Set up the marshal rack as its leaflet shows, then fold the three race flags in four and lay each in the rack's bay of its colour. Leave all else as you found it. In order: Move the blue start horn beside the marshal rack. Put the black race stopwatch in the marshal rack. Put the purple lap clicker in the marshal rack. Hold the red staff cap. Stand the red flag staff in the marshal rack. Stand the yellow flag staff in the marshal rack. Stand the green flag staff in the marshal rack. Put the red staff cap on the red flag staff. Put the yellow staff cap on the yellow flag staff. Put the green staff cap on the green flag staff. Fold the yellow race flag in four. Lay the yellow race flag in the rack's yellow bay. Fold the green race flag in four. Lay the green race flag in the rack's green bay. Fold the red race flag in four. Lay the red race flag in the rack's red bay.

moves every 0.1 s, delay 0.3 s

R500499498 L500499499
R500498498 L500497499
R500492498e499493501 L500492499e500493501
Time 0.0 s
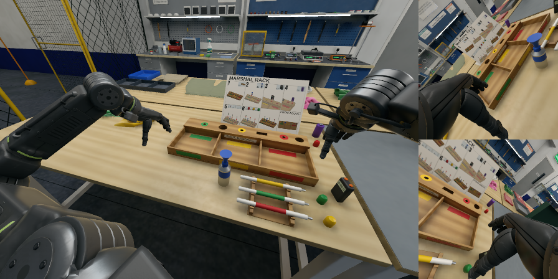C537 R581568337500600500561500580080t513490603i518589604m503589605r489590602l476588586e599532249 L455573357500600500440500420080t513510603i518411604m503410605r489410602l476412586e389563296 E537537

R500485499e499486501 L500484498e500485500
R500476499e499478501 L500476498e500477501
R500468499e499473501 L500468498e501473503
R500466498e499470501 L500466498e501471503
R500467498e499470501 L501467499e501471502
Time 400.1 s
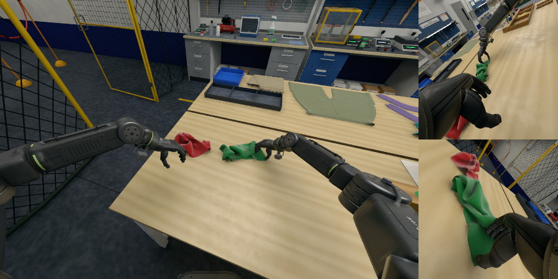C546 R566654379496600504438495578043t512511605i517567605m503567605r489567602l477568592e593587291 L467616338508599485413500451044t512489604i517432605m504433605r489432602l477431592e387565285 E500545

hold
hold
hold
hold
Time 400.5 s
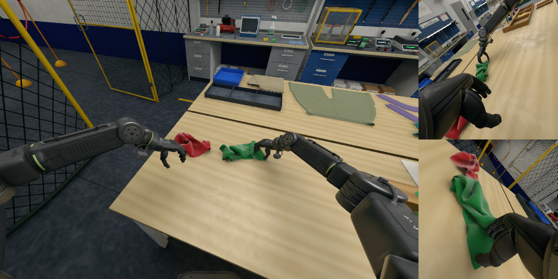C546 R565654379496600504438495578042t513512605i517567605m503567605r489567602l477568592e591587291 L467616338508599485413500451044t512489604i517432605m504433605r489432602l477431592e387565285 E500545

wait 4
R500501498
R500503497
R501505497501500499500
R501504497
R500499499500500500500
hold
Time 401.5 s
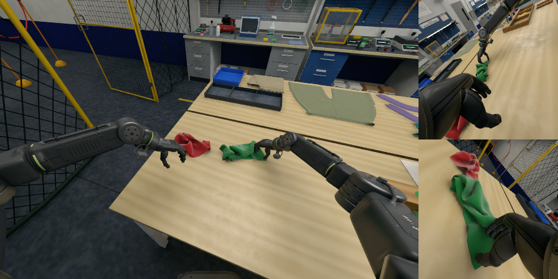C546 R565655379497600504438495578042t512512605i517567605m503567605r489567602l477568592e591588291 L467616338508599485413500451044t512489604i517432605m504433605r489432602l477431592e387565285 E500545

Rt501498500
hold
hold
hold
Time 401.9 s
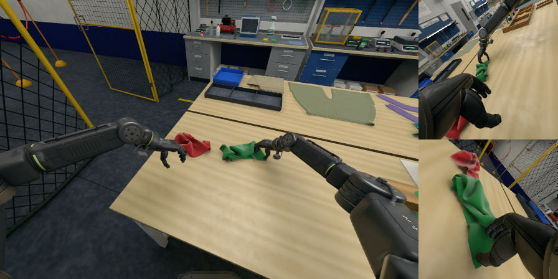C546 R565655379497600504438495578042t512512605i517567605m503567605r489567602l477568592e591588292 L467616338508599485413500451044t512489604i517432605m504433605r489432602l477431592e387565285 E500545

hold
R499500499
R499502499
R499503499
Rt500502500r500497500l500499499
Rt501511499i500495500m500497500r500494500l500495499
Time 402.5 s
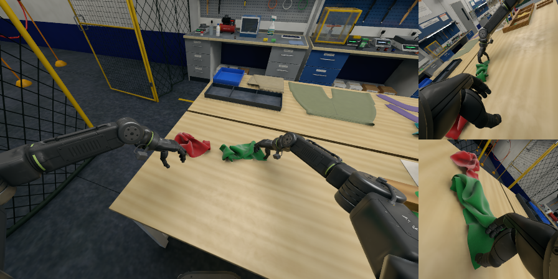C546 R565655379497600504438495578043t513511604i517567605m503567605r489567602l477568592e591588292 L467616338508599485413500451044t512489604i517432605m504433605r489432602l477431592e387565285 E500545

Rt501520497i500490499m500495499
R500502499t502525495i500487498m500493499l500496500
Rt502521494i500488497m500492498r500496500l500495500
Rt501509498i500493499r500494500l500493500
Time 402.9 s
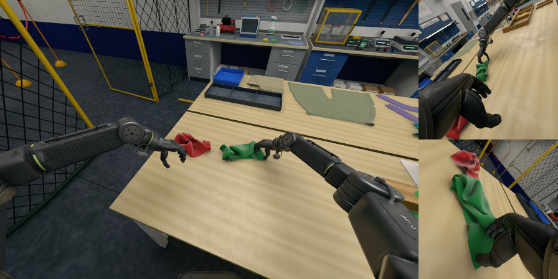C546 R565655380497600504438495578026t513523603i517560605m503563605r489562602l477564591e591588292 L467616338508599485413500451044t512489604i517432605m504433605r489432602l477431592e387565285 E500545

R500500498t500499501i500498500m500495500r500493500l500493500
R500500498t498479506i500511503m500505502r500504500l500505500
Rt498480505i500512502
R500499499t499483503i500513502m500507502
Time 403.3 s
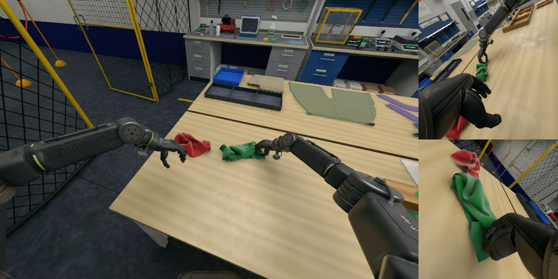C546 R565655379497600504438495578005t514536600i517551603m503556603r489556602l477557591e591588291 L467616338508599485413500451044t512489604i517432605m504433605r489432602l477431592e387565285 E500545

Rt499486502i500505500m500503500
Rt499487501i500501500m500501500
Rt499488501i500498500
hold
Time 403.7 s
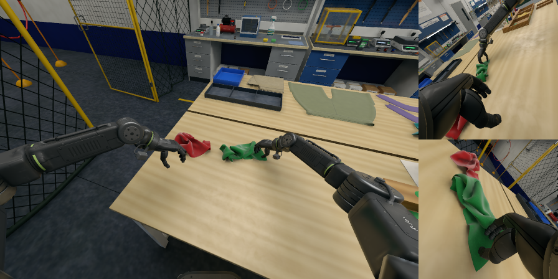C546 R565655380497600504438495578030t513521604i517564606m503563606r489562602l477564591e591588292 L467616338508599485413500451044t512489604i517432605m504433605r489432602l477431592e387565285 E500545

Rt500491501
hold
hold
Rt500495500
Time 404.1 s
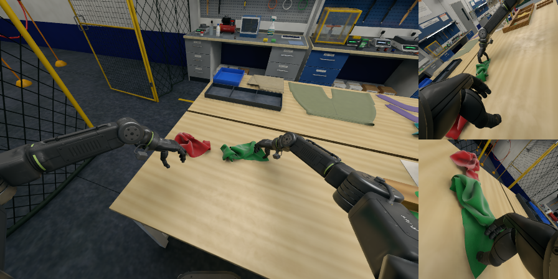C546 R565655380497600504438495578036t512514605i517563606m503563605r489563602l477565591e591588292 L467616338508599485413500451044t512489604i517432605m504433605r489432602l477431592e387565285 E500545

Rt501501500i500498500m500499500r500498500l500497500
Rt501508499i500495499m500498499r500494500l500494500
Rt501514498i500493499m500497499
Rt501515497i500493498m500496499l500496500
Rt501509499i500496500r500497500l500497500
R499501499t500501500m500497500r500496500l500496500
R499501498t500498501r500498500l500498500
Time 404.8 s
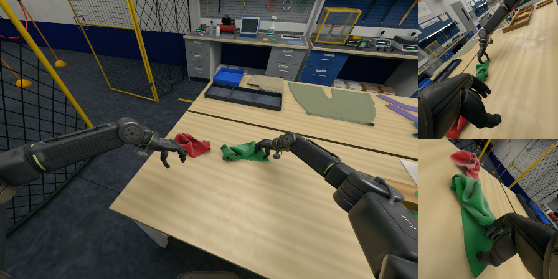C546 R565655380497600504438495578025t513521603i517557605m503561604r489557602l477559591e591588292 L467616338508599485413500451044t512489604i517432605m504433605r489432602l477431592e387565285 E500545

Rt500495502i500502501m500500501r500501500l500501500
Rt500494502i500503500m500500501r500504500l500504500
Rt500493503
R500503499t500495502i500499500r500498500l500498500
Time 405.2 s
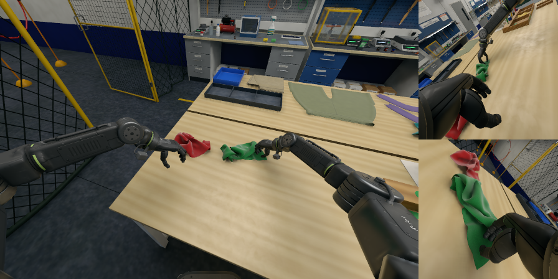C546 R565655380497600504438495578016t513527603i517555605m503557605r489555602l477556591e591588292 L467616338508599485413500451044t512489604i517432605m504433605r489432602l477431592e387565285 E500545

R500503498t501504499i500494499m500498499r500494500l500494500
R500503498t502513496i500490498m500496499
R500502498t502516494i500489497m500495498r500496500l500496500
Rt503521491i500488496m500493498l500498500
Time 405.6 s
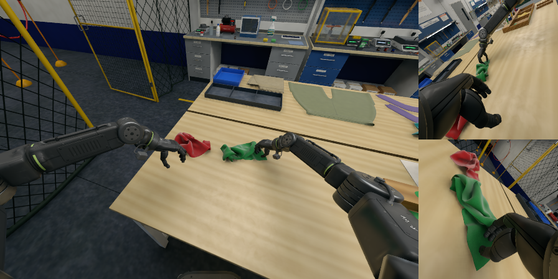C546 R565655380497600504438495578016t513527603i517555605m503557605r489555603l477556592e591588292 L467616338508599485413500451044t512489604i517432605m504433605r489432602l477431592e387565285 E500545

R500501499i500491497m500494499r500498500l500498500
Rt501509496r500497500l500498500
R500499498t499487506i500505502m500504502r500501500l500501500
Rt500496503i499499500m500502501r500498500l500498500
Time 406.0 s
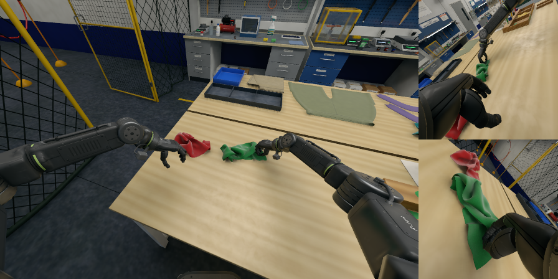C546 R565656379496600504438495578000t514542598i518547603m503550603r489551602l477552592e591588292 L467616338508599485413500451044t512489604i517432605m504433605r489432602l477431592e387565285 E500545

Rt501507498i499494498m500498500r500497500l500497500
Rt502516493i499491497m500495499
Rt502514493
Rt500486504i500507502m500504502r500506500l500506500
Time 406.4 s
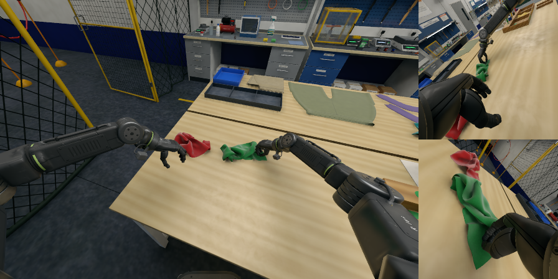C546 R565655379496600504438495578000t513538601i518547604m503550604r489549603l476550592e591588292 L467616338508599485413500451044t512489604i517432605m504433605r489432602l477431592e387565285 E500545

Ri500508502
Ri500509502
Rt500491502i500507502m500503501
Rt500491502
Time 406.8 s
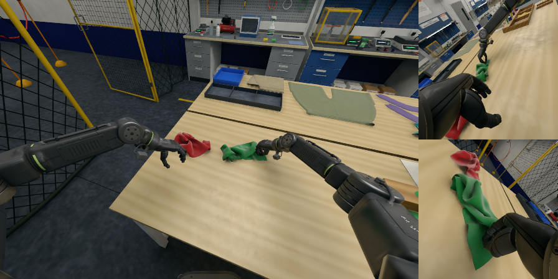C546 R565655379496600504438494578003t513534603i517550605m503550605r489551603l476553592e591588292 L467616338508599485413500451044t512489604i517432605m504433605r489432602l477431592e387565285 E500545

Rt500491502
Rt500491502i501503500
Rt500490502
Ri500500499
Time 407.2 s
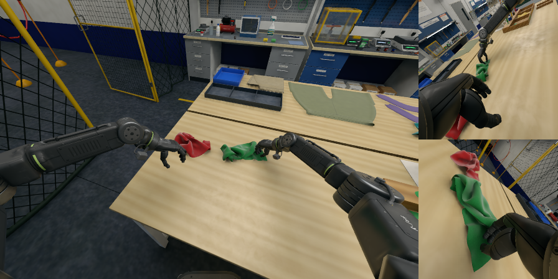C546 R565655380496600504438494578010t513530604i517554606m503553605r489553603l476555592e591588292 L467616338508599485413500451044t512489604i517432605m504433605r489432602l477431592e387565285 E500545

Rt500491502i500497500
Rt500491501i500497500
hold
hold
hold
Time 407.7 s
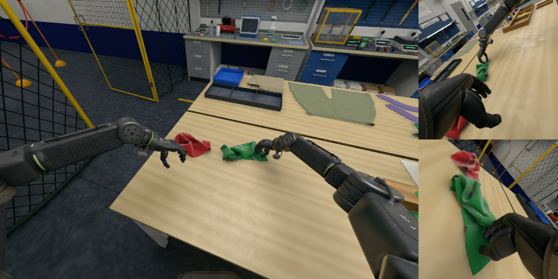C546 R565655380497600504438495578015t513526604i518555606m503553605r489553603l476555592e591588292 L467616338508599485413500451044t512489604i517432605m504433605r489432602l477431592e387565285 E500545

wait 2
Rt499495502
Rt499496502
hold
R500500498t500490501i500504500m500505500r500505500l501505500
R500495499500498500500t500489500
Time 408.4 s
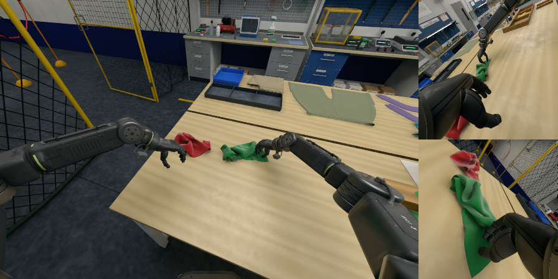C546 R565655380497600504438495578016t513524605i518553606m503553605r489553603l476555592e591588292 L467616338508599485413500451044t512489604i517432605m504433605r489432602l477431592e387565285 E500545

R500488499500497500500
R500480499501495500500
R499476499501495500500t500500499i500503500m500503500r500503500l500503500
R498479499500495500500t500498499i500509500m500508500r500508499l500508500
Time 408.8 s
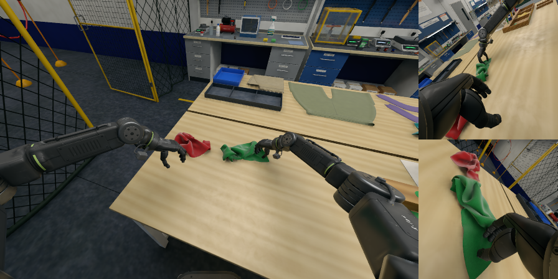C546 R565654379497600504437495577029t512516605i518557606m503557605r489558603l477559592e591587292 L467616338508599485413500451044t512489604i517432605m504433605r489432602l477431592e387565285 E500545

R493484502t500494500i500512500m500512500r500510500l500511500
R487489506t500494500m500509500r500509500
R482492509l500505500
R479494511
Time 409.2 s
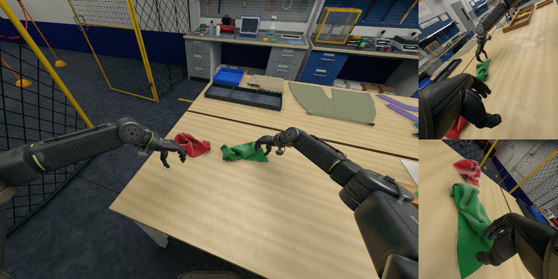C546 R564647380497600504433495574039t512513605i518565606m503565606r489564602l477567592e593585292 L467616338508599485413500451044t512489604i517432605m504433605r489432602l477431592e387565285 E500545

R482496509
R487499506
R493504503
R496509502
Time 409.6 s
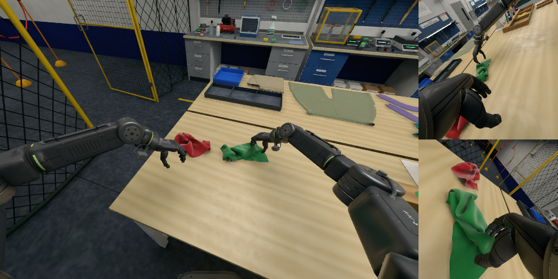C546 R559645383496600504433495574048t512509605i518569606m503569606r489569602l477572592e589584295 L467616338508599485413500451044t512489604i517432605m504433605r489432602l477431592e387565285 E500545

R498514501
R499519499
R500520498
R500518498
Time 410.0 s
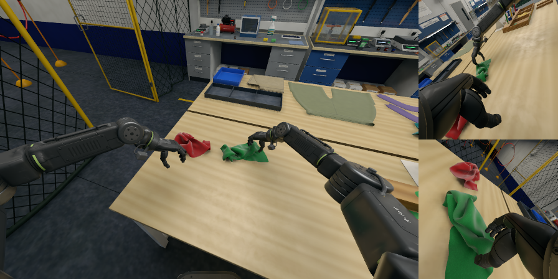C546 R557648385496600504433495574048t512509605i518569606m503569606r489569602l477572592e585585297 L467616338508599485413500451044t512489604i517432605m504433605r489432602l477431592e387565285 E500545

R500512498
R500507498
hold
hold
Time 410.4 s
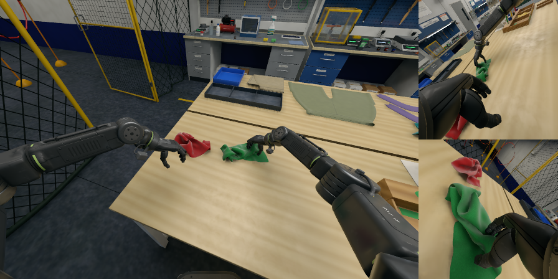C546 R557654384496600504433495574048t512509605i518569606m503569605r489569602l477572592e581588297 L467616338508599485413500451044t512489604i517432605m504433605r489432602l477431592e387565285 E500545

hold
Rt500504500i500498500m500497500r500497500l500497500
Rt500505500m500498500r500495500l500494500
Rt501514498i499494499m500496499
Rt501521496i499490499m500495499r500496500l500496500
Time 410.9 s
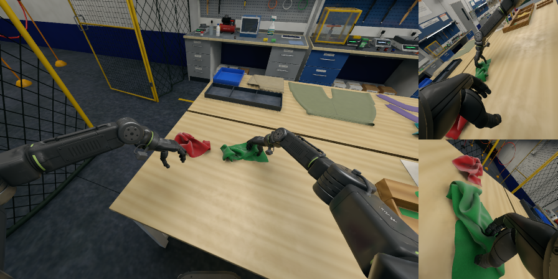C546 R557655384496600504433495574047t512509605i518569606m503569606r489569602l477571592e581588298 L467616338508599485413500451044t512489604i517432605m504433605r489432602l477431592e387565285 E500545

Rt502521495i499489498m500493498r500496500l500496500
Rt501516496i500490498m500492499r500494500l500495500
Rt501510497i500492498m500493499r500493500l500493500
Rt500506499i500494499m500494500r500494500l500494500
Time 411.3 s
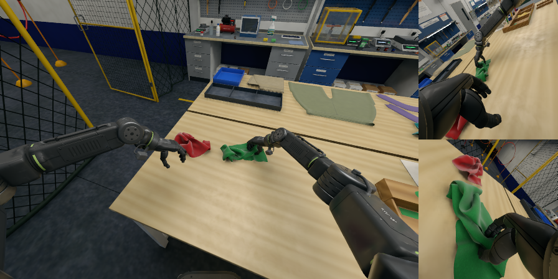C546 R557655384496600504433495574020t514528602i517560605m503563604r489563603l477565592e581588297 L467616338508599485413500451044t512489604i517432605m504433605r489432602l477431592e387565285 E500545

Ri500495500m500495500r500495500l500495500
Rt500504500i500496500m500496500r500496500l500496500
Rt500504499i500495500m500496500r500496500l500496500
Rt500505499i500495499m500496500r500496500l500496500
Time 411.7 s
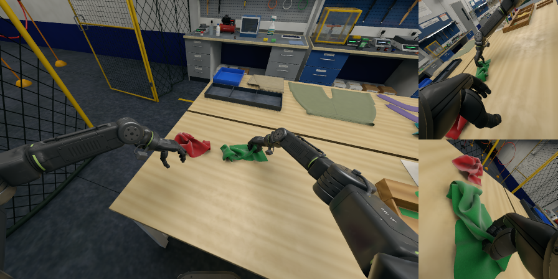C546 R557655384496600504433495574003t514538599i517552603m503555604r489556603l477557592e581588297 L467616338508599485413500451044t512489604i517432605m504433605r489432602l477431592e387565285 E500545

Rt500506498i500494499m500496500r500496500l500496500
Rt500507497i500493498m500496499r500496500l500496500
Ri500492498m500496499
Rt500508497r500497500l500497500
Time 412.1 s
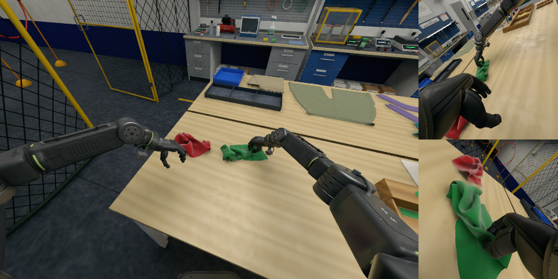C546 R557655384496600504433495574000t514539600i517551604m503551604r489551603l477553592e581588297 L467616338508599485413500451044t512489604i517432605m504433605r489432602l477431592e387565285 E500545

Ri500492497
Rt501509496i499491497m501496499l500498500
Rt501509496r500498500
hold
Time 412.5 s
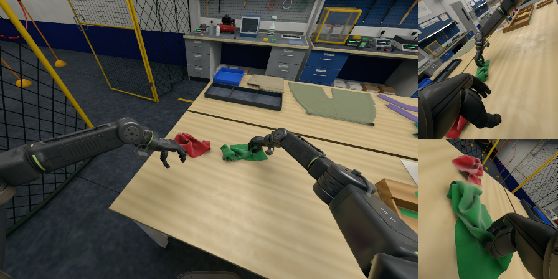C546 R557655384496600504433495574000t514539601i518551605m503549604r489548603l477549592e581588297 L467616338508599485413500451044t512489604i517432605m504433605r489432602l477431592e387565285 E500545

Ri500490497l500499500
Rt501510496
Rm500496499
hold
Rt501511495i499489496m500495498r500499499l500499500
hold
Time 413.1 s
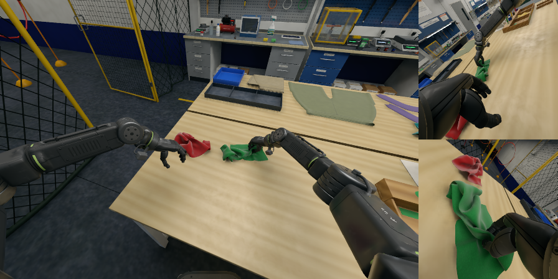C546 R557655384496600504433495574000t514539601i518550605m504549605r489546603l477547592e581588297 L467616338508599485413500451044t512489604i517432605m504433605r489432602l477431592e387565285 E500545

Rm500495498
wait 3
R500495498
R500490498
R499482498500501500500r500499500
R498476496500502500500l500499500
R497472495e520486495
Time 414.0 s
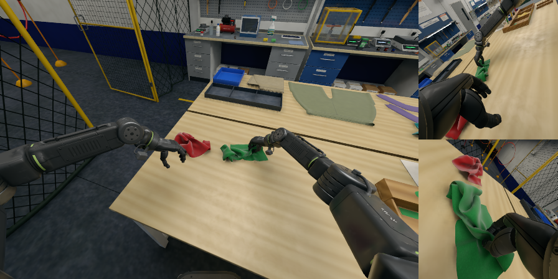C546 R557654384496600504433495574000t514539601i518550605m503548605r489545602l477546592e582588297 L467616338508599485413500451044t512489604i517432605m504433605r489432602l477431592e387565285 E500545

R497469494500502500500
R496466494499503501500
R495463494498504502500
R493460492496505504500
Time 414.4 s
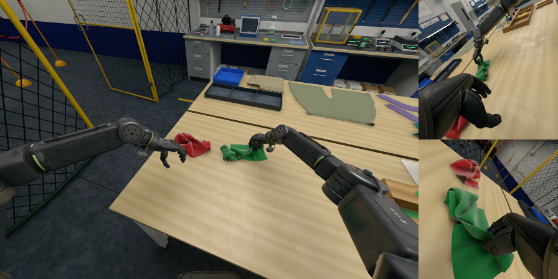C546 R556647384497600504434495575000t514539601i517551605m503548605r489544602l476545592e588584296 L467616338508599485413500451044t512489604i517432605m504433605r489432602l477431592e387565285 E500545

R491458490495505505500
R489455488494506506500
R488454487494506507500
R486452486493507507500e512480498
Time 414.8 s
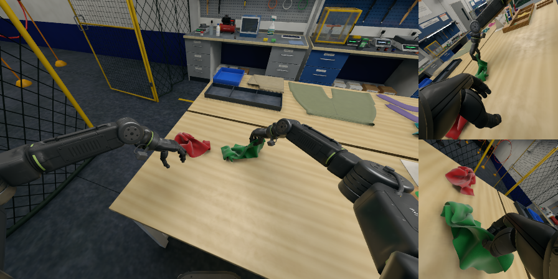C546 R554636382495600502438495578000t514539601i517551605m503548605r489544602l476545592e594579294 L467616338508599485413500451044t512489604i517432605m504433605r489432602l477431592e387565285 E500545

R483452485493507507500e510479499
R481451484493507506500
R480451483493506507500
R479452482493506507500
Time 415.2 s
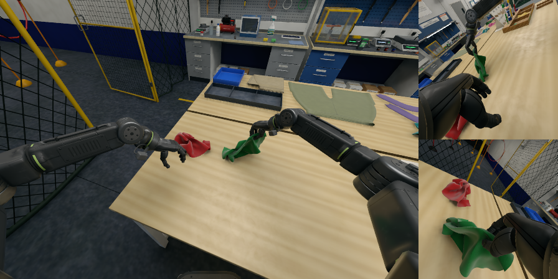C546 R550621378488599496444496582000t514539601i517551605m503548605r489544602l476545592e599573293 L467616338508599485413500451044t512489604i517432605m504433605r489432602l477431592e387565285 E500545

R478454481494507508500
R478455480494508509500
R479455481495510512500
R479456481494511514500
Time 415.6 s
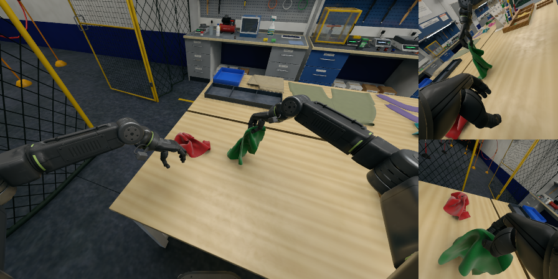C546 R544606373480597490450499587000t514539601i517551605m503548605r489544602l476545592e601567292 L467616338508599485413500451044t512489604i517432605m504433605r489432602l477431592e387565285 E500545

R478457482495511515500e506488497
R477459482495511515500
R476460481495511515500
R475460479495511515500
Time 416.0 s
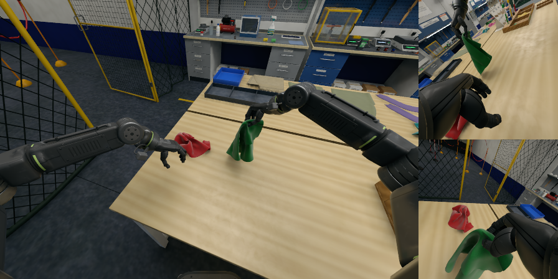C546 R535590367465593487462498592000t514539601i517551605m503548605r489544602l476545592e604564291 L467616338508599485413500451044t512489604i517432605m504433605r489432602l477431592e387565285 E500545

R474460478495511515500
R472460478495511515500
R471462479495511515500
R475468482496510513500
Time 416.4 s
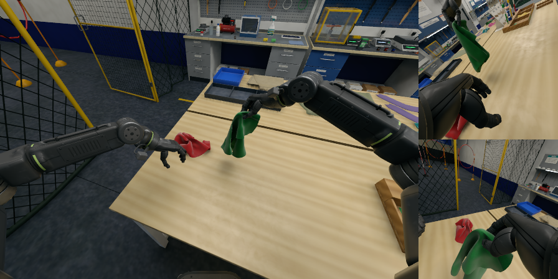C546 R528579361451586488472498596000t514539601i517551605m503548605r489544602l476545592e606561289 L467616338508599485413500451044t512489604i517432605m504433605r489432602l477431592e387565285 E500545

R480475486497508510500
R488484491
R494492494
hold
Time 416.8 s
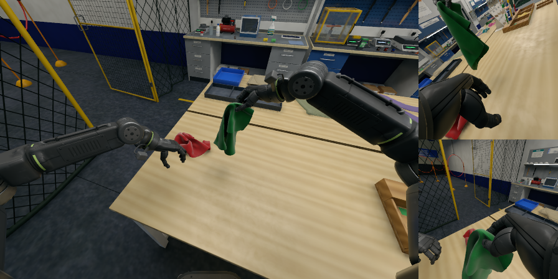C546 R519568356437577491484499599000t514539601i517551605m503548605r489544602l476545592e606558290 L467616338508599485413500451044t512489604i517432605m504433605r489432602l477431592e387565285 E500545

hold
hold
hold
hold
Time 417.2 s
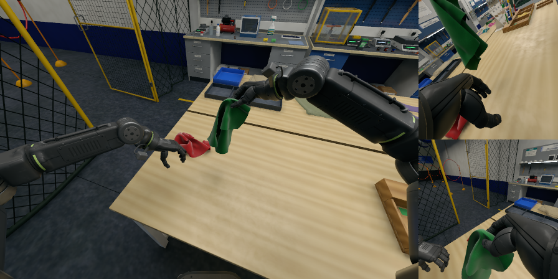C546 R517565354434575492487500599000t514539601i517551605m503548605r489544602l476545592e605558290 L467616338508599485413500451044t512489604i517432605m504433605r489432602l477431592e387565285 E500545

B498497495
B492489482
B483478464
B474468447
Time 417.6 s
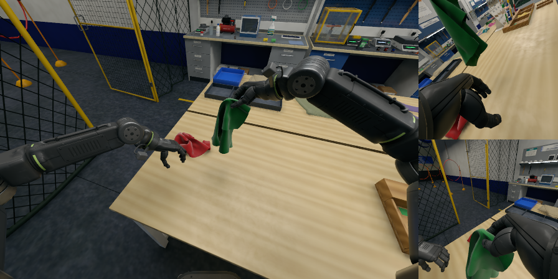C546 R517565354434575491487500599000t514539601i517551605m503548605r489544602l476545592e606558290 L467616338508599485413500451044t512489604i517432605m504433605r489432602l477431592e388565285 E500545

B469461436
R506498496500500501500 B467459432
R500499499 B468460434
B471465441
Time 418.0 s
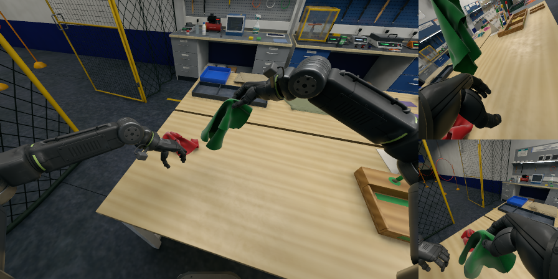C546 R518565353434575491487500599000t514539601i517551605m503548605r489544602l476545592e612558284 L468616337509598485413500451044t512489604i517432605m504433605r489432602l477431592e393564285 E500545

B478473454
B487483471
hold
hold
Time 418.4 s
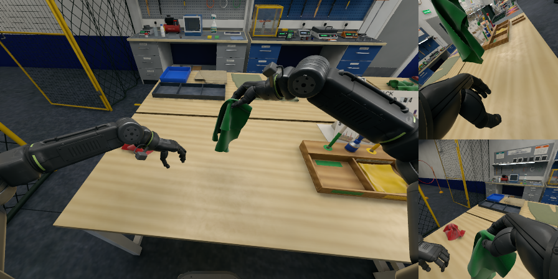C546 R517565354433574491487500599000t514539601i517551605m503548605r489544602l476545592e606558288 L466616338508599485413500451044t512489604i517432605m504433605r489432602l477431592e388565286 E500545

hold
hold
hold
hold
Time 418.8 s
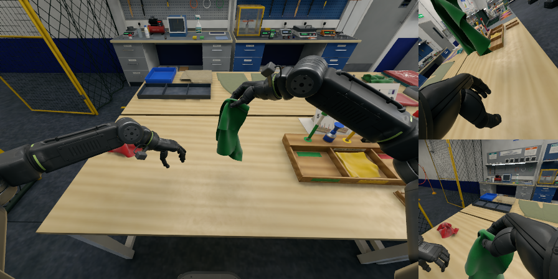C546 R516565355434574491487500599000t514539601i517551605m503548605r489544602l476545592e605558291 L466616338508598485413500451044t512489604i517432605m504433605r489432602l477431592e387565285 E500545

hold
hold
hold
hold
